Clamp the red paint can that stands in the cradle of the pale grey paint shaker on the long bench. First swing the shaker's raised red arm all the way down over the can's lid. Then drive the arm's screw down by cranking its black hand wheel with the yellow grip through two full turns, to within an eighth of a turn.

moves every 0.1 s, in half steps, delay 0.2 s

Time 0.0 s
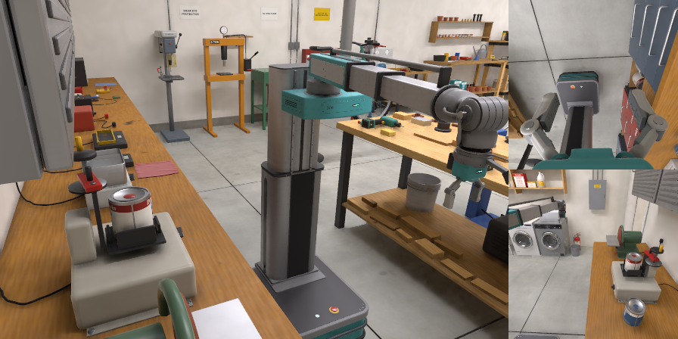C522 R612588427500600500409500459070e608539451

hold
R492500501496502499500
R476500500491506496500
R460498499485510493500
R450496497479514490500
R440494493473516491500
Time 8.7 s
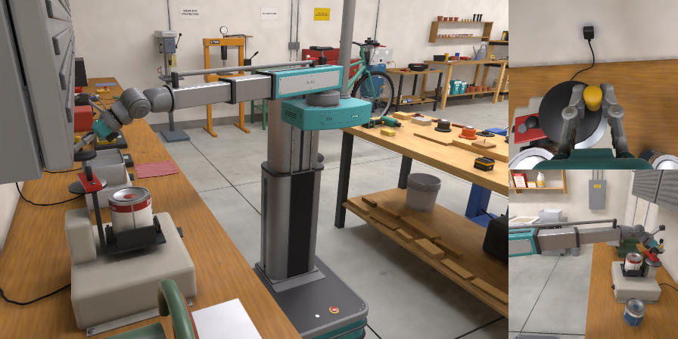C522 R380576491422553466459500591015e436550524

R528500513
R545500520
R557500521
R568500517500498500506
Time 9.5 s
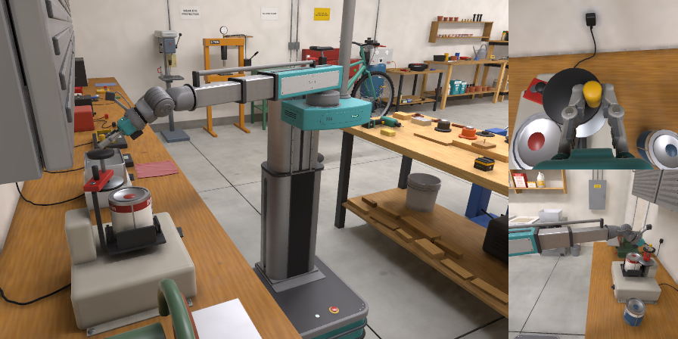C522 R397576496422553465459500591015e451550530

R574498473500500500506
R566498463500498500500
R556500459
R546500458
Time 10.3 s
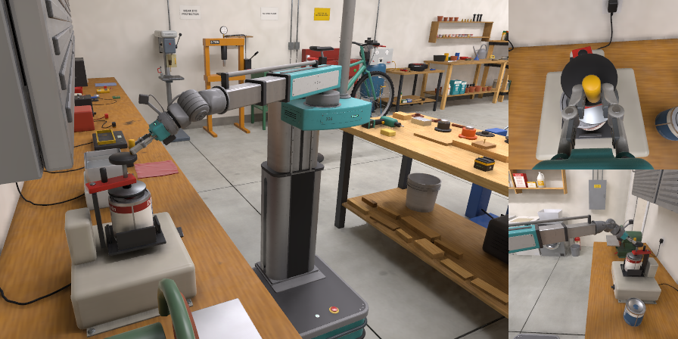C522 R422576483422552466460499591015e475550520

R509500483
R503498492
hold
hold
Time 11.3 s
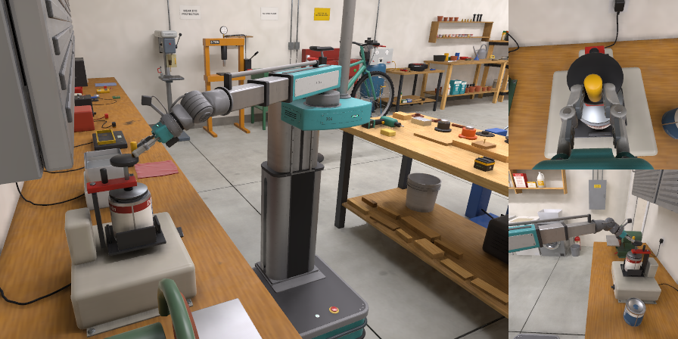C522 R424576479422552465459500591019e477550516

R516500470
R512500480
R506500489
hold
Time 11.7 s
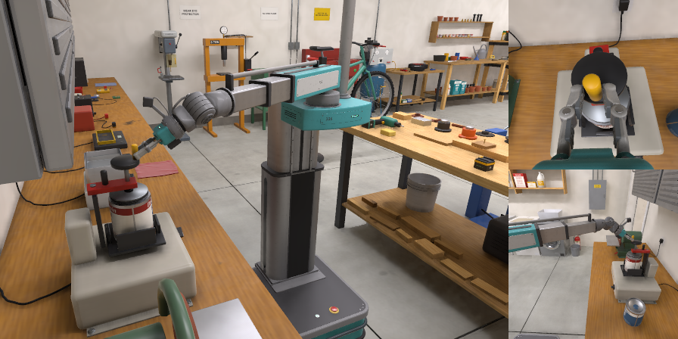C522 R427576474422552465459500591019e479550512

R503500494500500500493
hold
hold
R503500496500498500494
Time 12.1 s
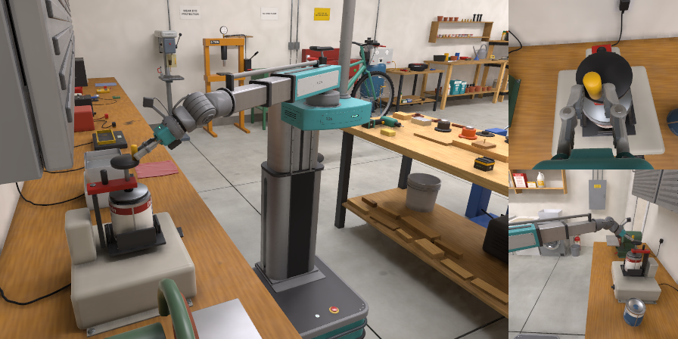C522 R427576474422552466460500592016e479550511

R497500493
R488500486
R471500478
R449502470498498500500
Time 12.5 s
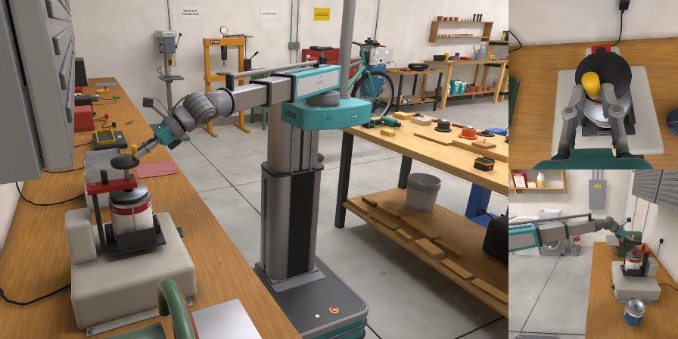C522 R427576474422552466460499592016e479550511

R428502473
R424502484498498500500
R431502500
R445502514500500498508
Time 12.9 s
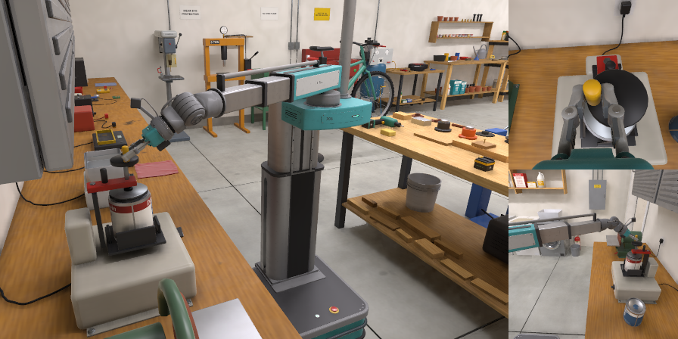C522 R418576470422553465459500591015e472550507

R452502520502500500514
R460504521504500499503
R472502519
R478500520
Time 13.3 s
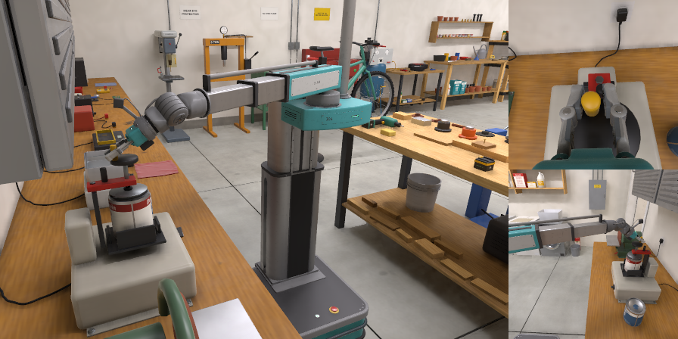C522 R408576473423553465459500591022e462550509

R480500521
R482498521
R487498516
hold
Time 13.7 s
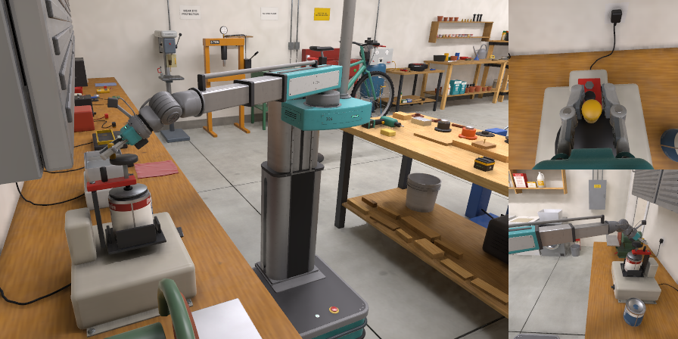C522 R404577476423553465459500591019e458550512

hold
R497500506500500500494
hold
hold
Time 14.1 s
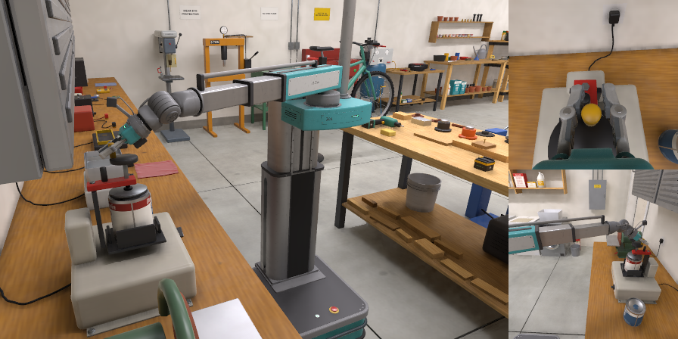C522 R403576477423553465459500591019e457550513

hold
R497498504500500500497
hold
R499500506
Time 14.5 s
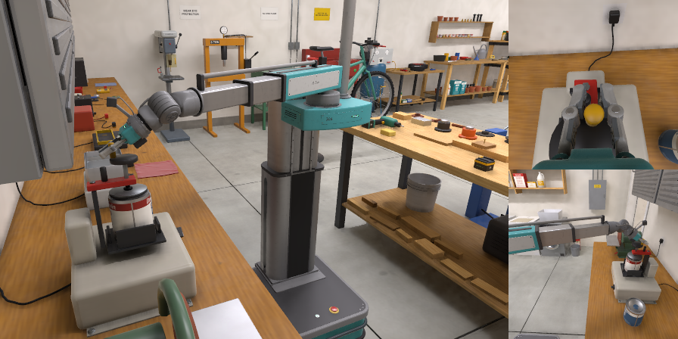C522 R403576477423553465459500591014e457550513

R506500513
R519500520
R542500526500502498500
R564500526500500498508
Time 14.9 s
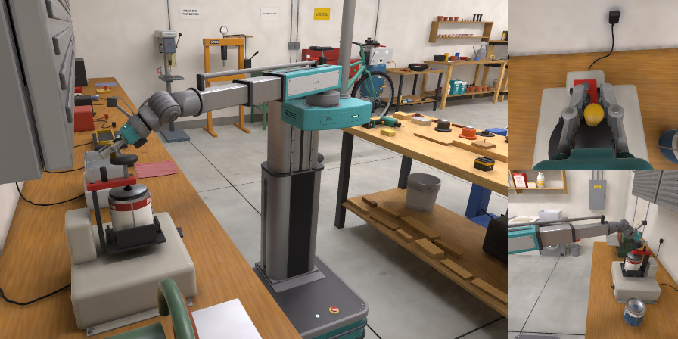C522 R403577478423553465459500591015e458550514

R570500517
R570500505502498498506
R557500488500500500508
R548500480498500498514
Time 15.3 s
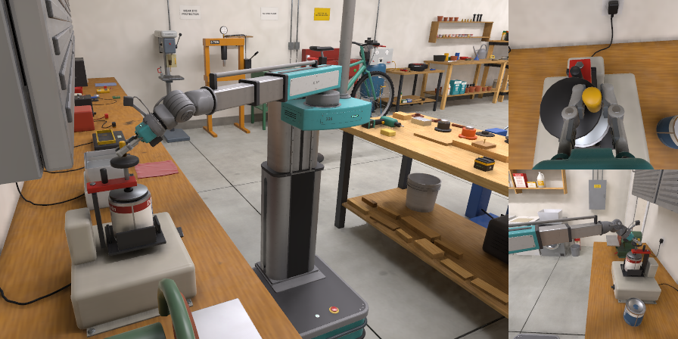C522 R414577482423554466459500591015e466550517

R541500477
R530500479
R524500480500500500491
R522500480
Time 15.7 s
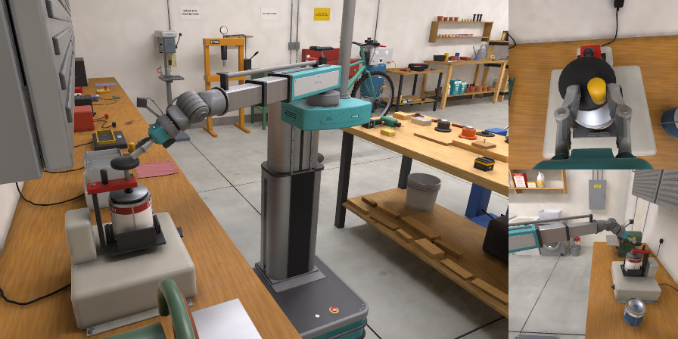C522 R423577478423554466459500591030e475550515

R520500479
R515500482
R510500488
hold
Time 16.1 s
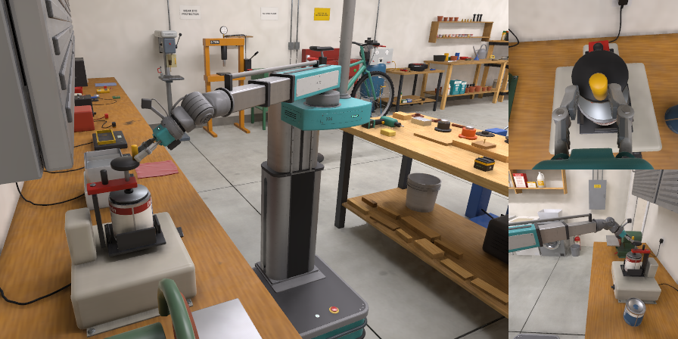C522 R426577475423555466460499591030e478550512

hold
R503500494500498500494
hold
hold
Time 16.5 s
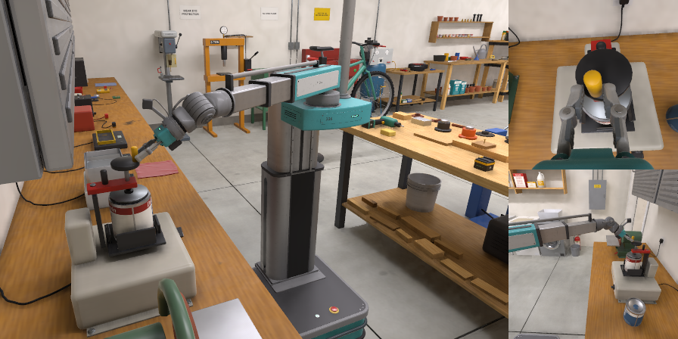C522 R427577474423555467460499592018e479550511

R503500494498500500495
hold
hold
R498500491
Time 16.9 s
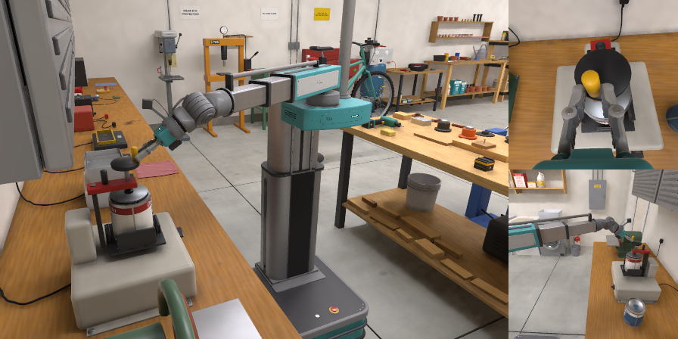C522 R427577474423555467460500592015e479550511

R488500486
R469500478
R447500470
R496504497500500500500
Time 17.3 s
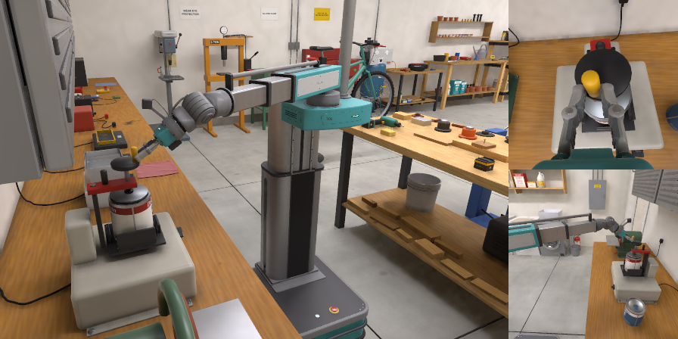C522 R427577474424555467460500592016e478550510

hold
hold
hold
hold
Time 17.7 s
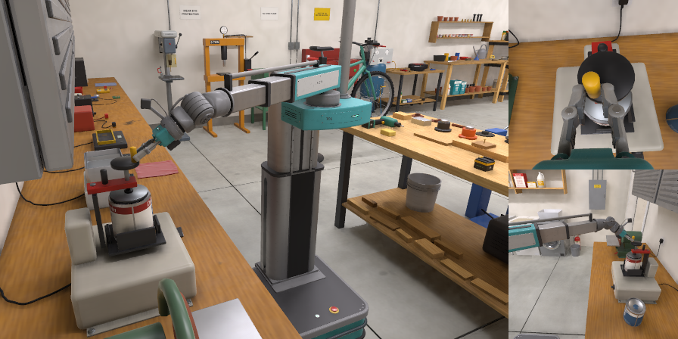C522 R426577474423555467460500592016e478550510

R498504489498498498500
R497506483499496496500
R491506480
R485506481
R475504479
R467504478
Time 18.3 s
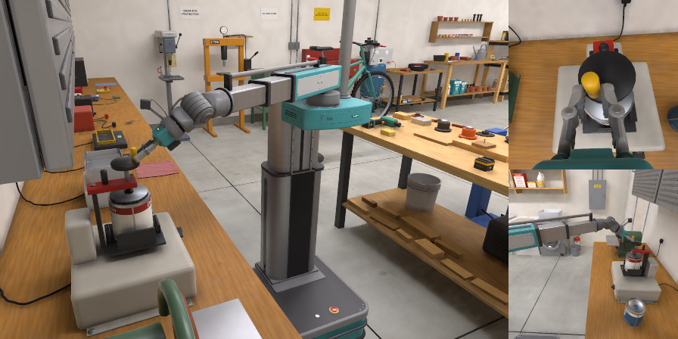C522 R426577473424556466459500591016e477550509

R463504479
R459504480
R470504486
R481504490500500500507
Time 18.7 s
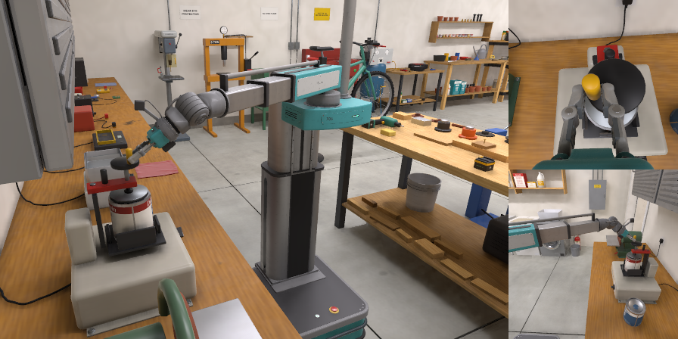C522 R423577470424556466459500591015e474550507

R487502492498500500504
hold
R493502495
hold
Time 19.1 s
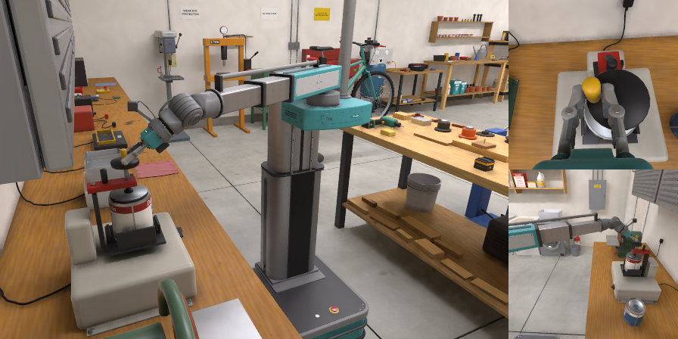C522 R420578469424556466459500591016e471550506

hold
R480500496
R468498498498500502500
R459500501
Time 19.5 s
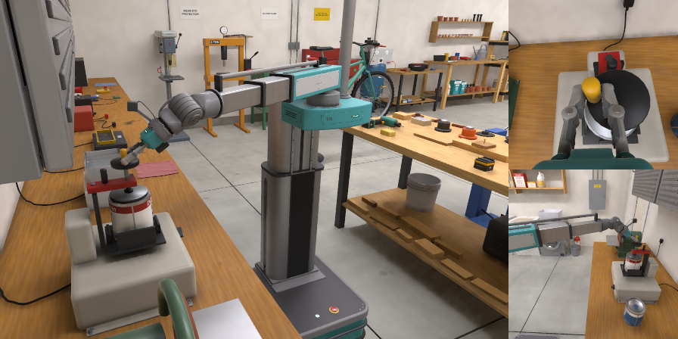C522 R420578469425556466459500591016e471550506

R459500503
R460500505
R462502507
R468500510502500500506
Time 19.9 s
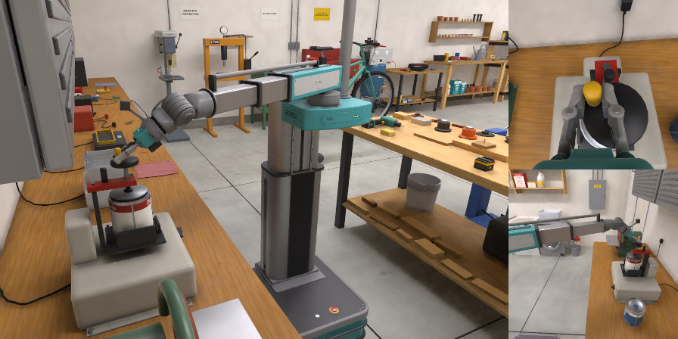C522 R414577471425556466459501591015e466550507

R470502511
R475502506502500500507
R481502503502500500505
hold
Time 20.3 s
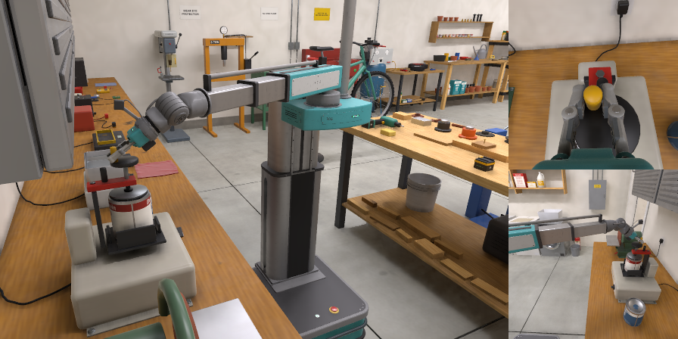C522 R410577473425556466459501591015e463550509

hold
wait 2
R483502505502500500515
R477502512502500500503
R475500514
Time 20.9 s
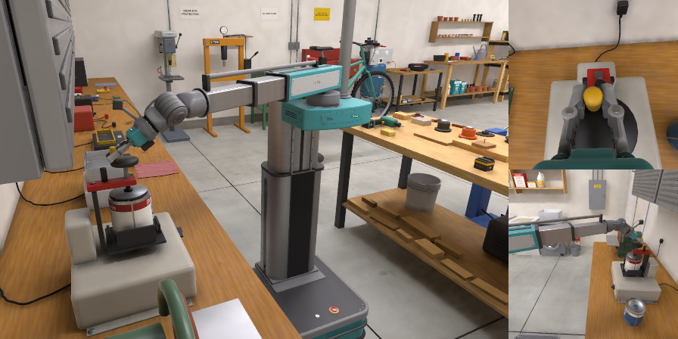C522 R409578473425556465459501591015e461550509

R479498512
R479500514
R479500516
R480500519
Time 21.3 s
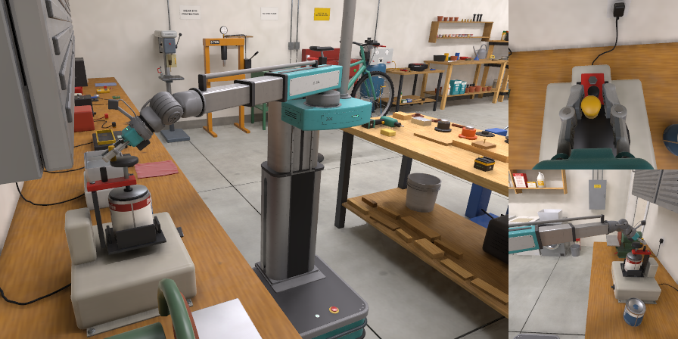C522 R406578475425556466459501591019e458550511

R482500519
R487500514
R490500508500500500493
hold
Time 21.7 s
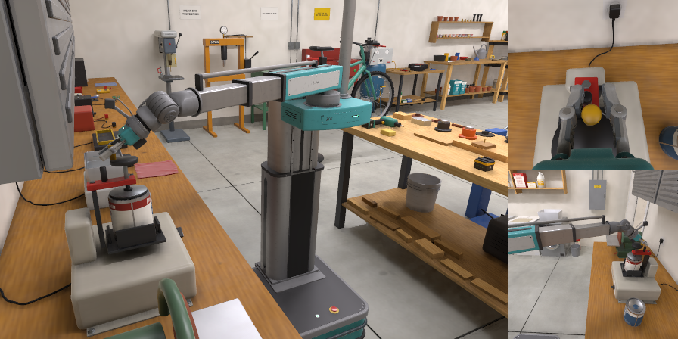C522 R403578478425556466459501591019e456550513

hold
R495500505
R495500505500500500495
hold
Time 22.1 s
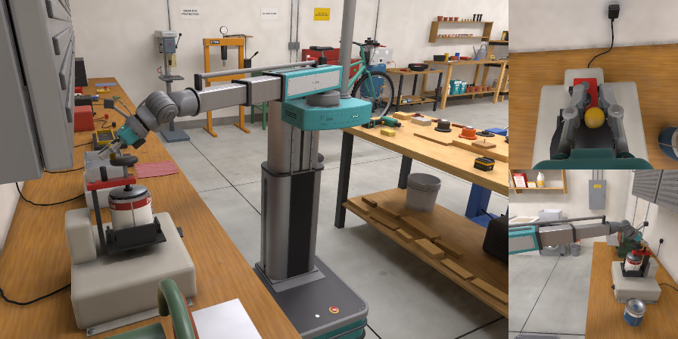C522 R402578478425556466459501591014e455550514

hold
R499500508
R502500511
R510500514
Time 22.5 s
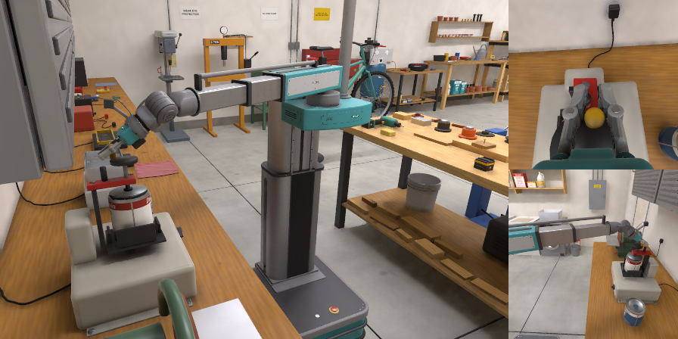C522 R402578478425556466459501591014e455550514

R519500516
R530500516
R540500517
R543498518
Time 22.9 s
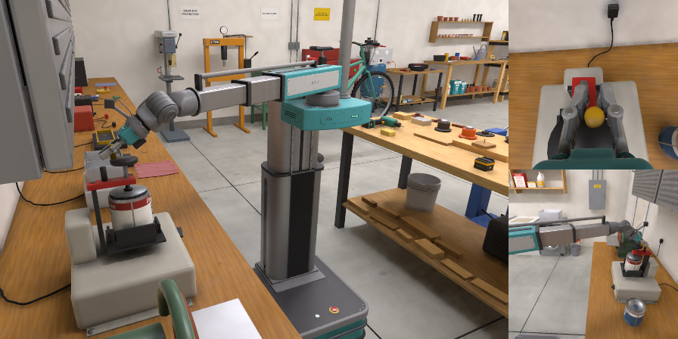C522 R402578479425556466459501591014e456550514

R546500517500500498506
R545500510500498498492
R544500506500498498504
R543500500500500498507
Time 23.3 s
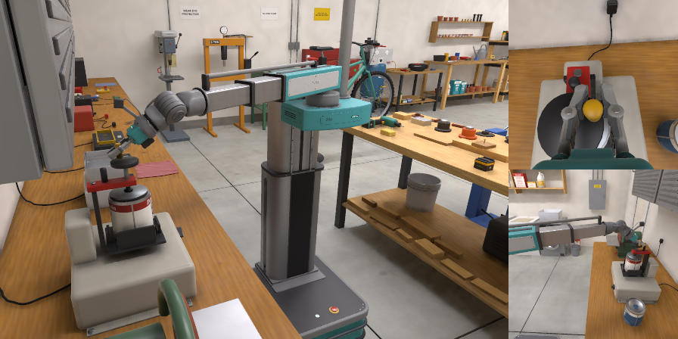C522 R408578481424556466460500591014e462551516

R543500496500500498504
R551498489
R554498483498500498507
R555498478498498498492
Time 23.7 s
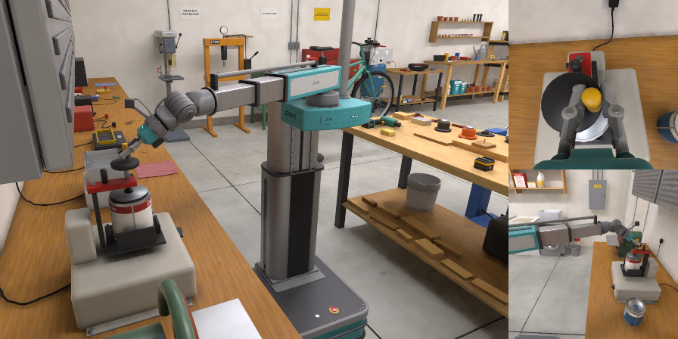C522 R415578481425557467459500591015e468551517

R552498473
R546498472
R541498475
R526498493
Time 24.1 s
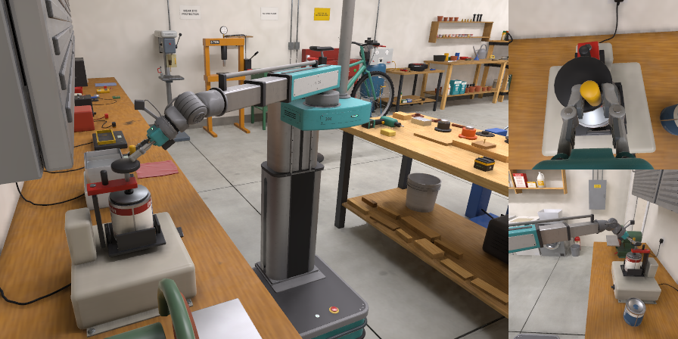C522 R422579477425557468459498591017e475550513

R510496510
R500496520
R494496521
R496498511
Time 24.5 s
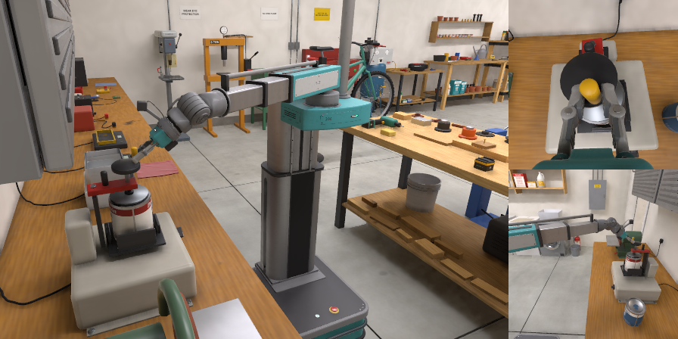C522 R424579476425558468459498591016e476550512

R500498502496500499504
hold
hold
hold
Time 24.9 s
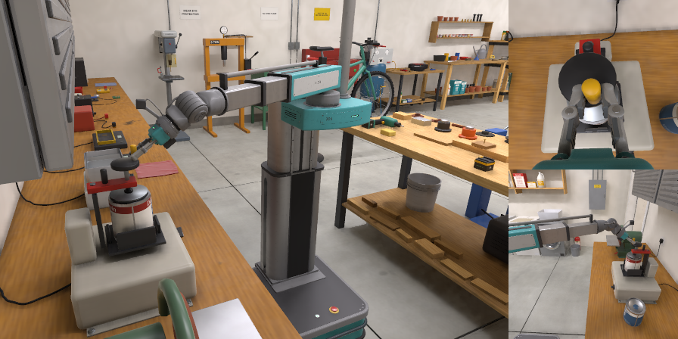C522 R422578480425558467459499591015e474550516

hold
R503498496498500500515
hold
hold
hold
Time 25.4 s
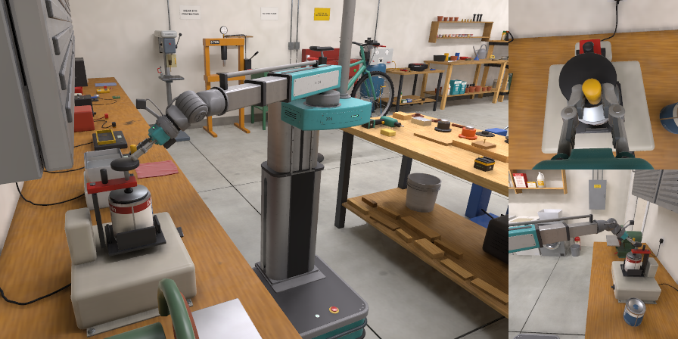C522 R423578479425557467459500591018e474550516

hold
hold
R506500503500500500515
R517498509
R532496516498500502529
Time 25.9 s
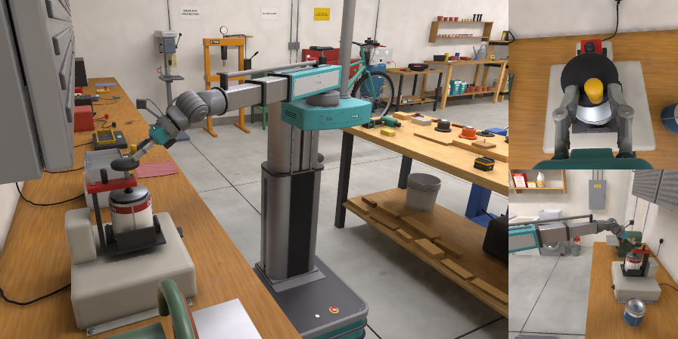C522 R423578479425557466459500591030e474550516

R549494521497500504500
R560492525497500506527
R566492528499500506500
R560494527499500504500
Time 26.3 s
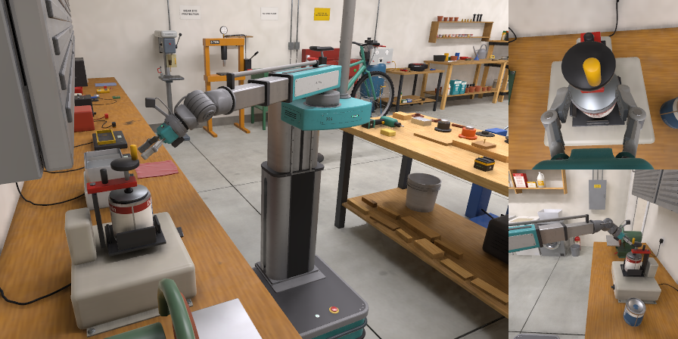C522 R429578482425556466459501591050e481550519

R549494521497500504500
R530496514
hold
R502500500
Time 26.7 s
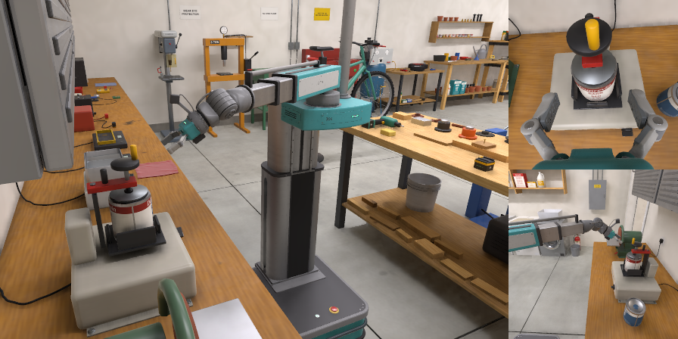C522 R442576488423553465459501591069e493550526

hold
hold
hold
hold
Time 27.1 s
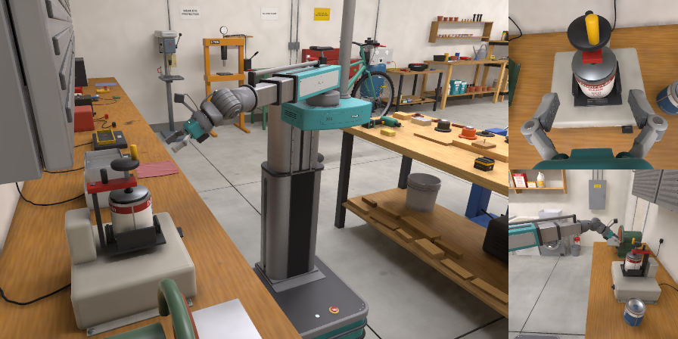C522 R443576489423553465459501591069e495550527

hold
hold
hold
hold
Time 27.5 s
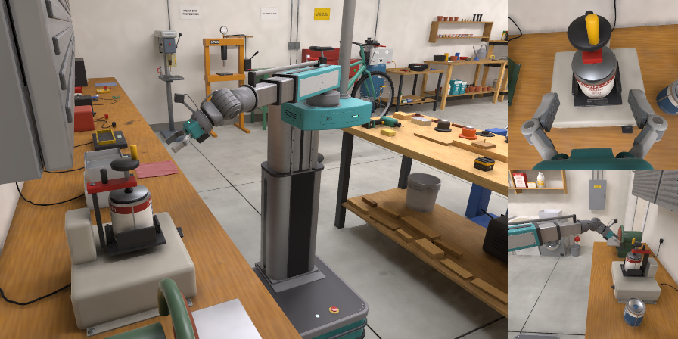C522 R443576489423553465459501591069e495550527

hold
hold
hold
hold
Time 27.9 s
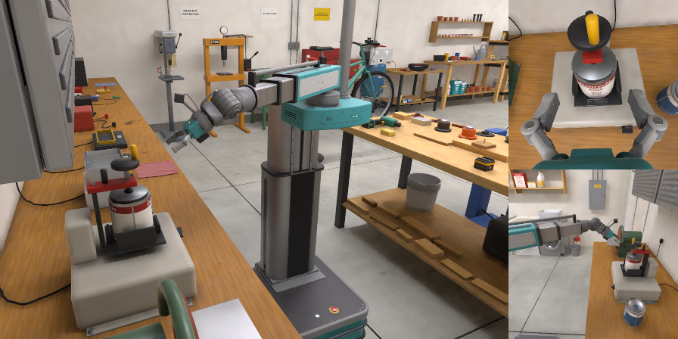C522 R443576489423553465459501591069e495550527

done
